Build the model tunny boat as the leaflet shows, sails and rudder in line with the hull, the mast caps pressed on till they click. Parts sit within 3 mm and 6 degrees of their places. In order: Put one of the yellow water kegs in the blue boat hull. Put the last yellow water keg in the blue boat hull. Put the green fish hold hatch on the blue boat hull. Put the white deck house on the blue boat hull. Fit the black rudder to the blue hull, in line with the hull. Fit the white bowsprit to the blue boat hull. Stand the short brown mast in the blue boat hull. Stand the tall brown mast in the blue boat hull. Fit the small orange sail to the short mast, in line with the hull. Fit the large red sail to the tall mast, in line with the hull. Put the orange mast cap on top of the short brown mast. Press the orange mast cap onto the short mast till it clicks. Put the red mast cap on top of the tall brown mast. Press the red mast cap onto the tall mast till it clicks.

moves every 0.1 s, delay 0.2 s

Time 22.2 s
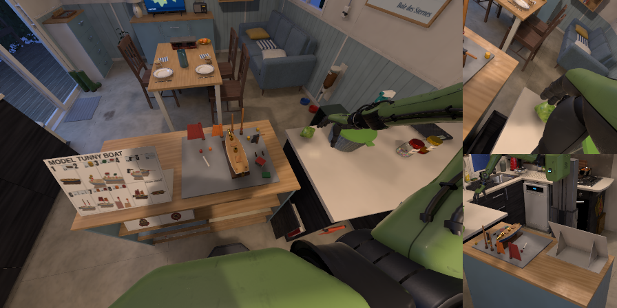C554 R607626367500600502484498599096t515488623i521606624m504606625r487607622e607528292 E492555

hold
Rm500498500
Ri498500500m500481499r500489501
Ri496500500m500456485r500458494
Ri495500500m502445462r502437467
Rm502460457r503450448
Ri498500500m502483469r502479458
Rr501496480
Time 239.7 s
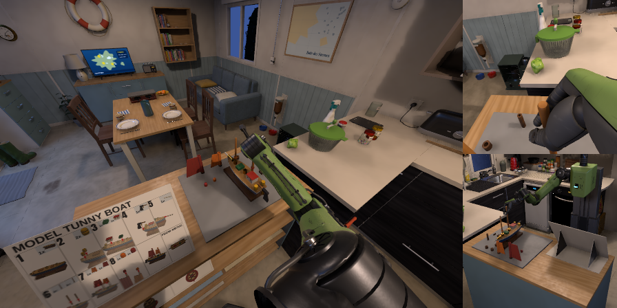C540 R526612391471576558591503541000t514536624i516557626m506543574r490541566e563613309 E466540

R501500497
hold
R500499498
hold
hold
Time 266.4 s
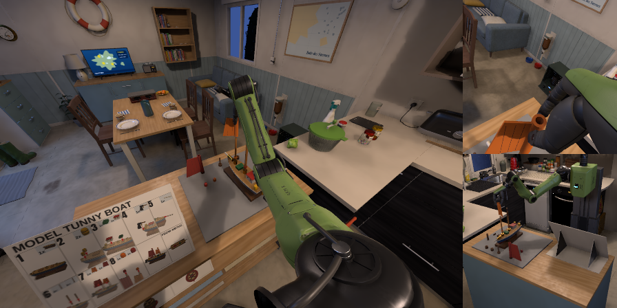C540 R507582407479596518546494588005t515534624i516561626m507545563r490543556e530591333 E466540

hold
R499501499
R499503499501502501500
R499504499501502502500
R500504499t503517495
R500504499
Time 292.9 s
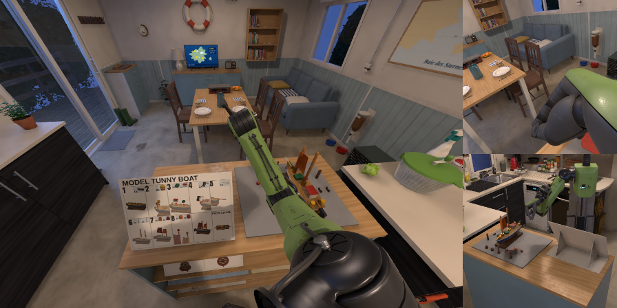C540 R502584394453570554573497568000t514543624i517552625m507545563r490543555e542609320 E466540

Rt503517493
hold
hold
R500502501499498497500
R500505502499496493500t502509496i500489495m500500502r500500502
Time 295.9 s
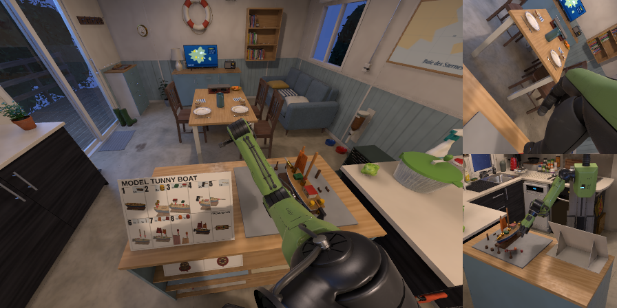C540 R513616401533593516472493596027t515518624i515576625m506544574r490540566e539611319 E466540

R507511501495487487500
R506511502495487487500
R505511503495487488500
R505512503495487488500
R506511503495487488500
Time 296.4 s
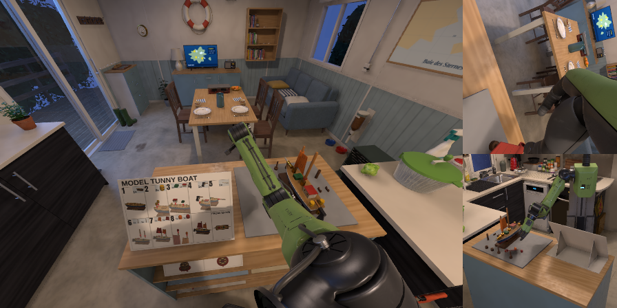C540 R517622402550584518451510587027t515518624i515576625m506544574r490540566e539611319 E466540

R506511503495487488500
R506511503495486488500
R505510503495486488500
R506511503495486488500
R506510502495486488500
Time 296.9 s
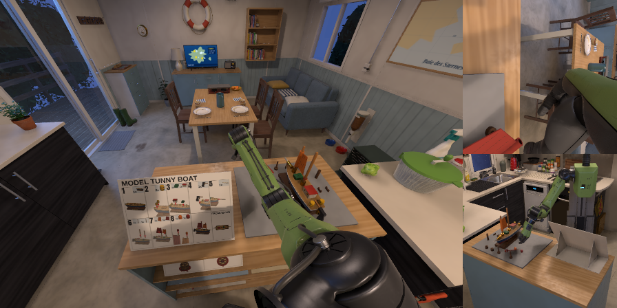C540 R521628404563574525437530571027t515518624i515576625m506544574r490540566e538612319 E466540

R505511502495486489500
R504510503495486489500
R505511503495486489500
R504510503495486489500
R504510502494486489500
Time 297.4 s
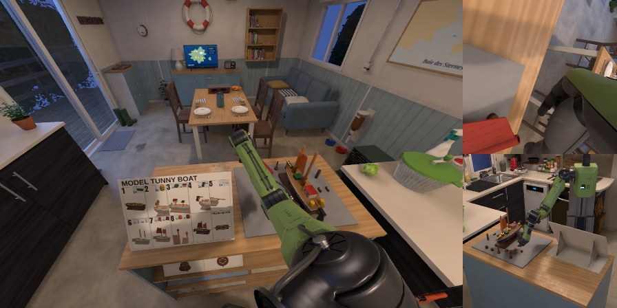C540 R524633406570562535430550550027t515518624i515576625m506544574r490540566e537612318 E466540

R503509502494486489500
R503510502494486489500
R503510502495486490500
R504509502495487491500
R503507502496490493500
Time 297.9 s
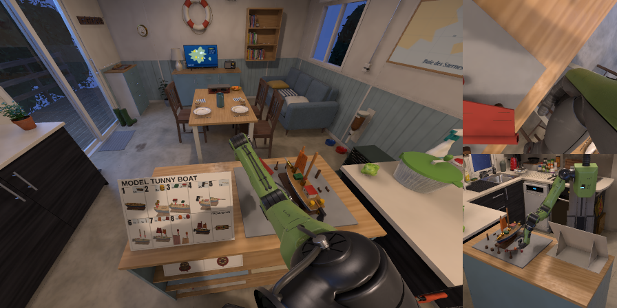C540 R526638408571553548432568526027t515518624i515576625m506544574r490540566e537613318 E466540

R502505502497493495500
R501502501499496497500
hold
hold
hold
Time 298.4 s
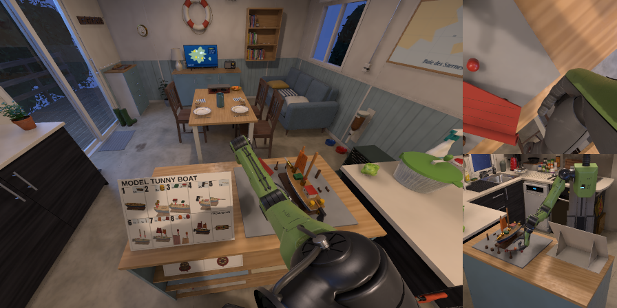C540 R527641409568548556437577511027t515518624i515576625m506544574r490540566e536613318 E466540

R505504504500501500500
R510508508500502500500
R514511510500503500500
R514512511500503500500
R516513511501503500500
R517513510501502500500t500504500i499496500
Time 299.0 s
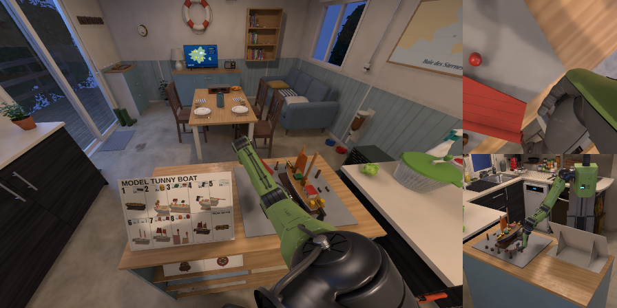C540 R531644412570547554438577513027t515518624i515576625m506544574r490540566e537611319 E466540

R516512508500502500500t500505500i499495500
R513510507500502500500t500501500i500498500
R510508506t500505499i501495499r500500499
R508506504t500501500i500498500r499500500
Rt500504499i500494499r500500499
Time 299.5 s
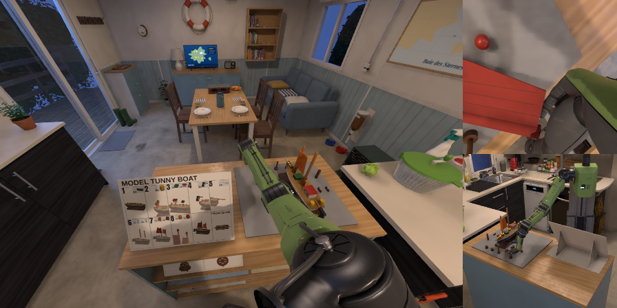C540 R539650416572547551438577516021t515522624i515572625m506544574r490540566e538608322 E466540

R501500501500500500500t501509498i501489498m500500497r500500497
R500500500t500501500i500498500m499500500r501500500
Rt500497501i500505501m500500501r500500501
Rm500500502r500500502
hold
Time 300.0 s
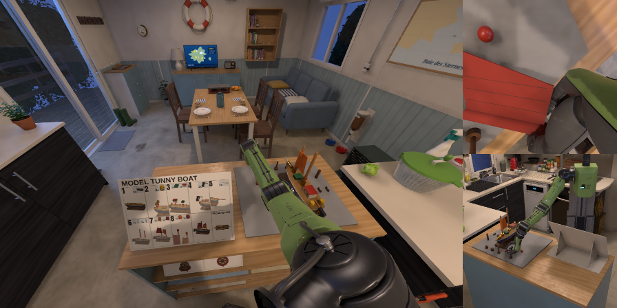C540 R541652418573547551439577516010t516529623i516563624m506543572r490540564e538607323 E466540

Ri499501500
R499499500
hold
hold
hold
R500500500
R500500501
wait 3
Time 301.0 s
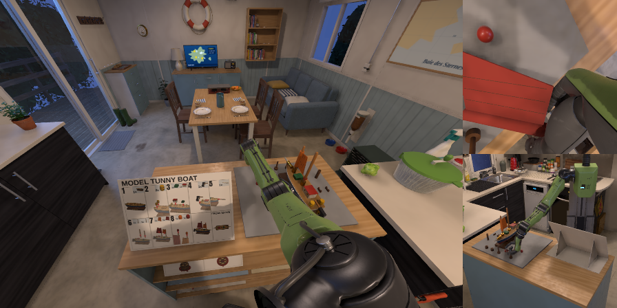C540 R541652418572547551439577516018t515524624i515570625m506543574r490540566e538607323 E466540

Rt500504500i500496500
hold
Rt500504500i500495500
Rt500504500i500495500
Ri500495500
Rt500503500i501495500
R500500500t500503500i501495500
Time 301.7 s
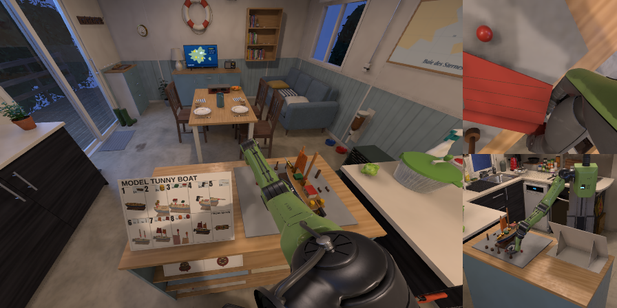C540 R541652418572547551439577516011t515528624i515565625m506543574r490540566e538607323 E466540

Rt500499500i500499500
Rt500504499i500496498m500500499
Rt500508498i501492497m500500497r500500497
Rt501511497i502490497
Rm500500497r500500497
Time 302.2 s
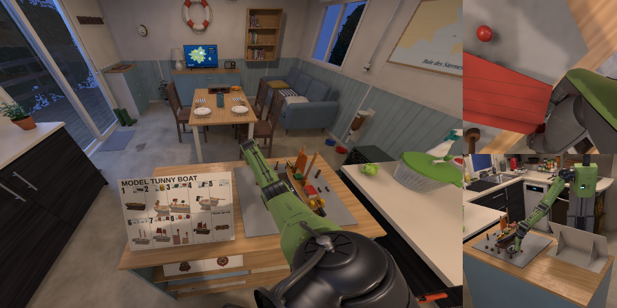C540 R541652418572547551439577516008t515530624i516561625m506544574r490540566e538607323 E466540

Rm500500497r500500497
Rm500500497
Ri501490497m500500497r500500497
hold
Rm500500497r500501497
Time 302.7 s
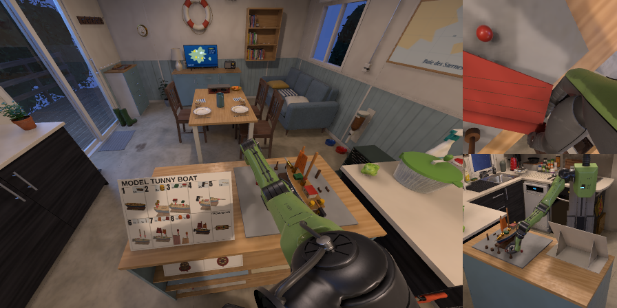C540 R541652418572547551439577516006t515531624i516560625m506544569r490540561e538607323 E466540

R499498500t502513496i502487495m500500497
R497494501500499500500t502514496i502486495m500500497r500501498
R495489502t501515496i502485495m500500497r500501498
R494484504m500501498
R495479505
R497476505r500501500
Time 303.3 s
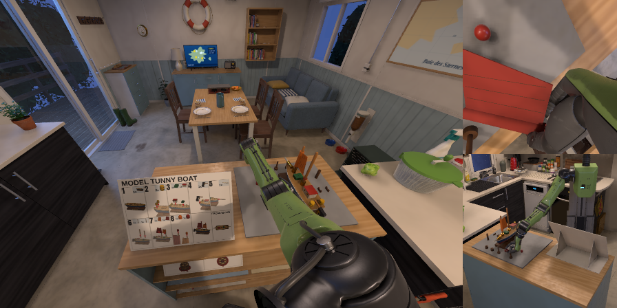C540 R540650418572547551439577516006t516532624i516560625m507544564r490542557e537606323 E466540

R498476503
R498480502
R498486501
R499493500
hold
